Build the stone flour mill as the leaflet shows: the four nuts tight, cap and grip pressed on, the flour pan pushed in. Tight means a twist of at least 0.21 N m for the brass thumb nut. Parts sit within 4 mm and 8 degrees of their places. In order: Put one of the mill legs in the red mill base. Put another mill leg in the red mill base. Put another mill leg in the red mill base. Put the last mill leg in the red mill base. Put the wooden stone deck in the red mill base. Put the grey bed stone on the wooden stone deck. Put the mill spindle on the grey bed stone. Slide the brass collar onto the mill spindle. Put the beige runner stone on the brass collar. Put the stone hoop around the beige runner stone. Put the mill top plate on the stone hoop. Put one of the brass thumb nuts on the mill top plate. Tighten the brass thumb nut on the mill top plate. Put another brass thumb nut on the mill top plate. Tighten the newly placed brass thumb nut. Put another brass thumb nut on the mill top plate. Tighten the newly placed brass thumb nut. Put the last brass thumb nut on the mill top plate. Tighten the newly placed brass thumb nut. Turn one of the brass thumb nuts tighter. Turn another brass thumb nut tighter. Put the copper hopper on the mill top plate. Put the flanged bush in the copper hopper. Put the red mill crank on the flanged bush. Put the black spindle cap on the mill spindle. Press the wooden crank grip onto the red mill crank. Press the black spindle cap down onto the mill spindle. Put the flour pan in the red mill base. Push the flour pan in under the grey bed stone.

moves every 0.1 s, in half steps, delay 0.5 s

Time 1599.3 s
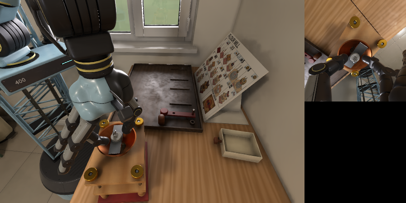C540 R470570306499600498418498443036t500469676i530623658m500529678r470621661e420438390

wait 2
R500494500
R500486500
R500470500
R501456502
R505446506500496500500
R509446514501494502500
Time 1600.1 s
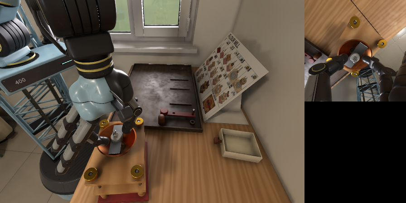C540 R470570306499600498418498443037t500469676i530624657m500529678r470625657e420438390

R521458526501490502500
R534478539500486500500
R542492548500482500500
R542498551502480499500
R540496552503480500500
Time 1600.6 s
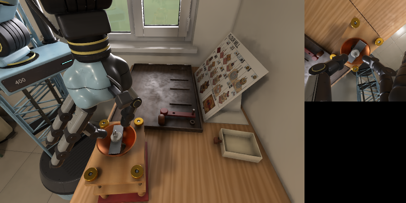C540 R470562306499600498418498442037t500469676i530624657m500529678r470625657e416435392

R539496551503482500500
R539496551502482499500
R540498550502482499500
R540498550502482499500
R542498548502482499500
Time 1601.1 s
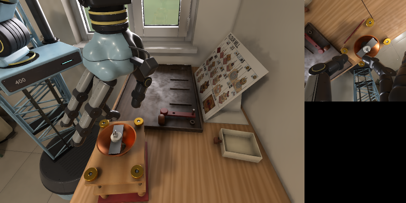C540 R479556316499600498427498432037t500469676i530624657m500529678r470625657e414433397

R539498548502482499500
R533500540500486500500
R523502528500490500500
R515502519502494499500
R505500509502496499500
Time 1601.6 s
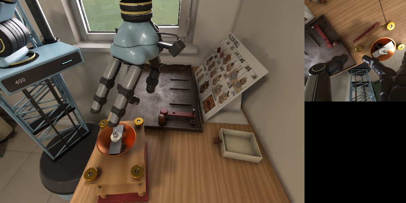C540 R489555329499600499439499421037t500469676i530624657m500529678r470625657e414433401

hold
R500498500
hold
hold
hold
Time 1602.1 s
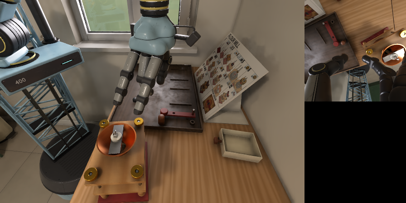C540 R496555338499600500448499415037t500469676i530624657m500529678r470625657e415434403

Rt500497501i500499501m500503501r500498501
Rt500482505i500491507m500518504r500490507
Rt500460505i500480514m500534504r500479514
Rt500445500i500471518m500551500r500473517
Rt500453495i500474514m500546496r500475514
Rt500469493
Rt500486496r500492504
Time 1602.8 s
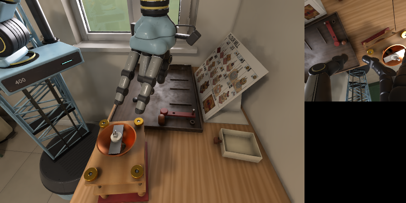C540 R497555339500600500449500414037t500469676i530624657m500529678r470624657e415434403

Rt500494498i500498501
hold
R501502502t500503499i500496500m500497499r500495500
R504504505500498500500t500506499i500492500m500493499r500492500e506504508
R508510509500496500500t500509500i500489500m500491500r500490500
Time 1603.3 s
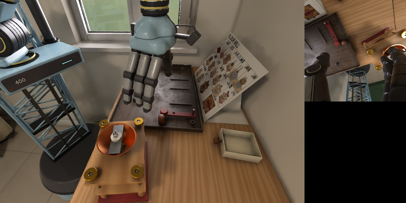C540 R497555339500600500449500414151t500413678i530593677m500587679r470593677e415434403

R511514517500494500500t500510500i500489500m500490500r500490500
R516520523498490501500t500510500i500490500m500490500r500490500
R521524526498488501500t500509500i500490500m500489500r500489500
R524530529500488500500t500507500i500489500m500489500r500489500
R524532532499488498500t500506500i500489500m500489500r500489500
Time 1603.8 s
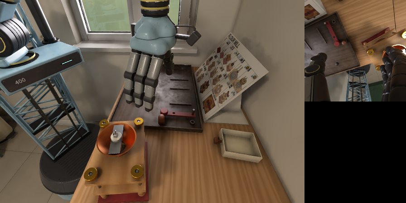C540 R497555339500600500449500414152t500411676i530586678m500586678r470586678e416434404

R524530532499488498500t500506499i500488500m500489500r500489500
R525530534500488500500t500507499i500489500m500489500r500489500
R527530533500488500500t500508499i500488500m500489500r500489500
R527530530500488500500t500509500i500488500m500488500r500489500
R526530528499488498500t500510500i500488500m500488500r500488500
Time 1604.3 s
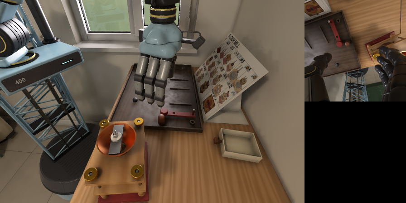C540 R502561345499600500456499410123t500424676i530570678m500570678r470569678e419437406

R525530524499488498500t500511500i500488500m500488500r500488500
R523530525499488498500t500511500i500488500m500488500r500488500
R520532525500488500500t500511500i500488500m500488500r500488500
R521536526500490500500t500510500i500488500m500488500r500488500
R522538524500490500500t500511500i500495500m500489500r500494500
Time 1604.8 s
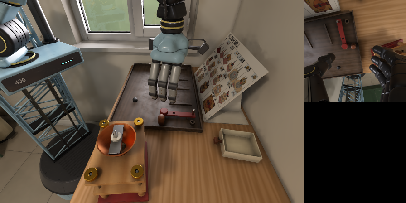C540 R508568353499600499467499406096t500434676i530552678m500554678r470553678e424441408

R519540520499490498500t500511500i500495500m500495500r500495500
R517540517499490498500t500512500i500496500m500496500r500496500
R511544514500492500500t500512500
R508546509500492500500t500504500i500499500m500499500r500499500
R506546508500494500500t500503499i500498499m500498499r500497499
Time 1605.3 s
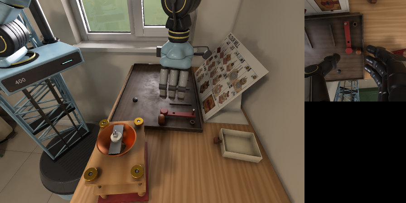C540 R514577360499600498477498403064t500449676i530535678m500536678r470536678e429446410

R506548508500494500500t500502500i500499500m500499500r500499500
R506548508t500505500i500500501m500500501
R504550505499496498500i500501500m500501500
R500544503t500501500i500500499m500500499
R498538504t500503499i500498499m500498499r500498499
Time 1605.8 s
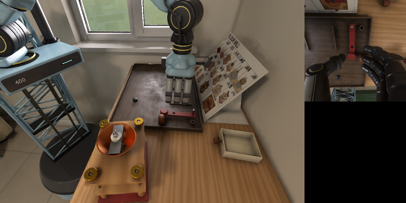C540 R518588364499600497485497401043t500463676i530529678m500529678r470530678e435452410

R498530501t500502500i500500501m500501500r500501500e513516503
R500520500i500501501m500501501r500501500e510512502
R500510500r500501500e506506501
Re502502499
hold
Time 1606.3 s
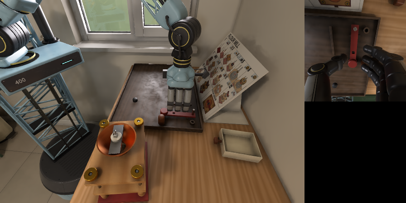C540 R519600366499600497489497401038t500467676i530529678m500529678r470529678e441458410

hold
hold
R500500500500502500500
R500504503500504500500
R501508504501504502500
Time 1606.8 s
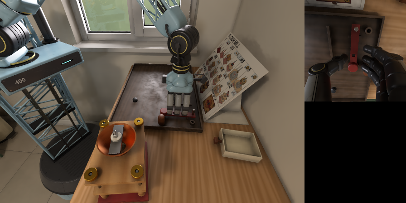C540 R519605366500600497489497401037t500469676i530529678m500529678r470529678e443460410

R500510503
R500510500
R500510500
R500512500
R500512500
R500512500
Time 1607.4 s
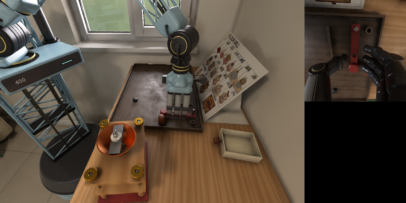C540 R519606366499600497487497401037t500469676i530529678m500529678r470529678e443461410

R499512498
R499514498
R499514498
R499512498
R500510500
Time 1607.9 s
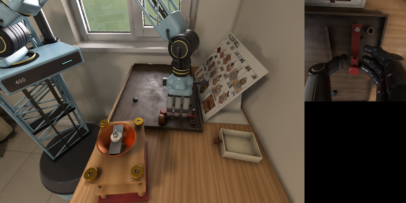C540 R520609367499600497486497401037t500469676i530529678m500529678r470529678e444463410

R500510500
R500510500
R500508500
R500504500
hold
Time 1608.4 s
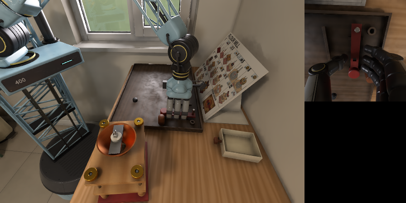C540 R520612366499600497486497401037t500469676i530529678m500529678r470529678e446464409

hold
R500502500t500503500i500496500m500496500r500497500
Rt500505500i500494500m500494500r500496500
Rr500496500
R499500498t500505500i500494500m500494500r500496500
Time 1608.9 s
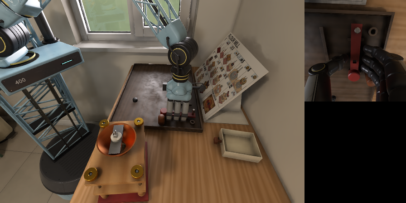C540 R520615366499600497486497401037t500469676i530529678m500529678r470529678e447466409

Rt500505500i500494500m500494500r500496500
Rt500505500i500494500m500494500r500496500
Rt500499500i500494500m500494500r500496500
Rt500499500i500499499m500499499r500496500
Rr500496500
Rr500496500
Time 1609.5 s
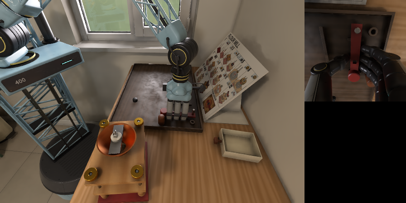C540 R520615366499600497486497401025t500474676i530522678m500523678r470524678e447466409

Rt500504498i500497499m500497499r500499499
Rt500513496i500492498m500492498r500495498
Rt500521492i500488496m500488496r500491496
Rt500523491i500488496m500488496r500489496
Rt500524489i500486495m500486495r500487495
R498496501t500526489i500485495m500485495r500486495
R498492501
R501484502
R503478500t500526488i500485494
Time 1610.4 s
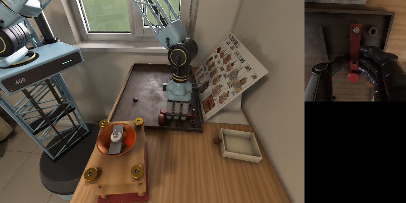C540 R520615366499600497486497401019t500476675i530518678m500518678r470519677e447466409

R501474502m500485494
R500468500
R499466498
R499468498
R499480498
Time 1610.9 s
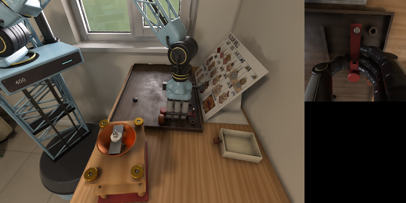C540 R520613367499600497486497401018t500477675i530518678m500518678r470518677e446465409

R500490500
hold
hold
R499490498
R497480497
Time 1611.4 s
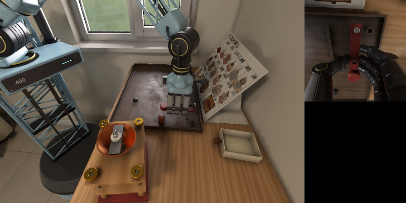C540 R520606367499600497486497401018t500477675i530518678m500518678r470518677e444461410

R496462495500502500500
R495446494500504500500
R491434486500512500500
R485430479500520500500
R477434472500526500500e472470507
R475440469500528500500
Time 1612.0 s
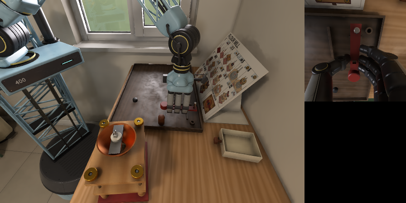C540 R520604366499600497486497401018t500477675i530518678m500518678r470518677e442460410

R472446469501530502500
R473448467501530502500
R475446469500530500500
R475444469498530501500
R475444469500530503500
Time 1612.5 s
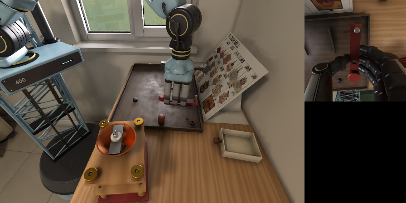C540 R517589362499600497474497404018t500477675i530518678m500518678r470518677e436452411

R478448466501530502500
R477452465500530500500
R471454464500532500500
R469462466500532500500
R471470464498530501500
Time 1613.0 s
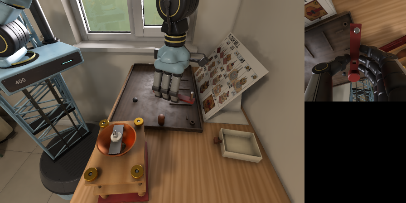C540 R510576354499600498449498414018t500477675i530518678m500518678r470518677e429445411

R468474464500530503500
R467474465501530502500
R464478459500530500500
R464484459500530500500t500525489i500484493
R465490457500530500500e502500496
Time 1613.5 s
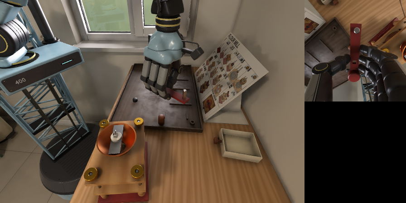C540 R503564345499600499427498432018t500477675i530518678m500518678r470518677e424441410

R463494455500530500500e503502495
R461494452498530501500
R461494452500530503500
R461492452500530500500
R462492453500530500500
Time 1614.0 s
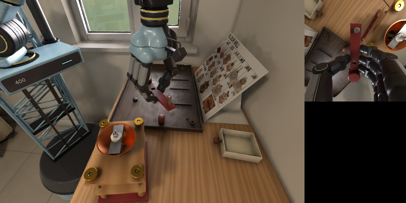C540 R495559336498600499411498454018t500477675i530517678m500518678r470518677e421439408

R462490453500530500500
R462494453500530503500
R461504449500530503500
R460512448498528501500
R459518446498524501500
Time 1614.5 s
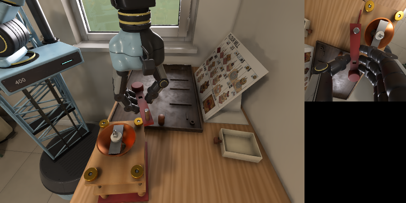C540 R485558324497600500402497479018t500477675i530517678m500518678r470519678e422439406

R462520453500518503500
R473516467500512503500
R485510481498508501500
R494502492
R497498497500500500500
